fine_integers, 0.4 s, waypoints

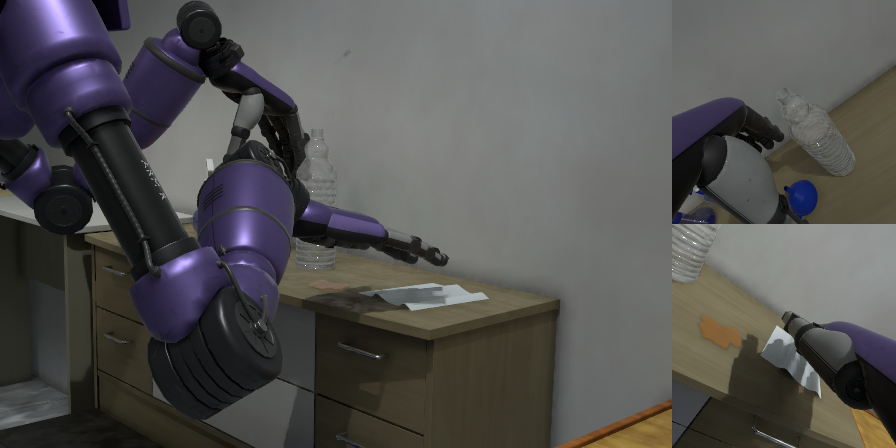R 658 -300 744, 26 -3 -96, 96 -12 26, 50, tips 97 182 130, 46 246 176, 8 269 178, -31 254 170, -70 215 149. L 759 84 952, 0 0 -100, -100 0 0, 168, tips 26 18 216, 37 -182 218, 7 -183 219, -22 -184 213, -49 -181 180. Camera -408 -1448 1123, 66 74 -14, 75 -66 2
65840,-30023,74427,21995,19355,2588,4975,9692,18152,13004,4623,24615,17598,772,26878,17826,-3054,25390,17004,-6955,21477,14862,75862,8403,95206,22203,-22195,-13,16800,2626,1845,21621,3687,-18235,21831,698,-18293,21925,-2194,-18392,21277,-4913,-18074,18003

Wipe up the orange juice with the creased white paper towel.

68869,-30560,67773,21030,18465,3910,5002,9768,18088,13013,4684,25103,16938,770,26885,17825,-3052,25383,17012,-6936,21537,14917,75856,8374,95185,22208,-22201,-9,16800,2626,1846,21621,3687,-18235,21831,698,-18293,21925,-2194,-18392,21277,-4912,-18074,18003
